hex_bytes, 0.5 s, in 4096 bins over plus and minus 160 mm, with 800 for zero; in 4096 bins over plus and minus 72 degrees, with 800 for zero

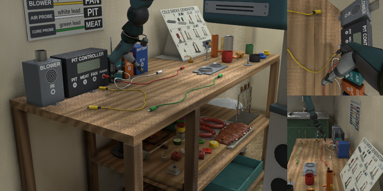R -70 320 1274, 27 90 35, -95 30 -3, 71, tips 15 -12 123, 16 104 124, 6 43 74. Base. Camera 1192, -1 30 95, 100 2 0

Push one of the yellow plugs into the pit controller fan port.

8506DF9107E79A9AB5432800800800800800800800800800800800800
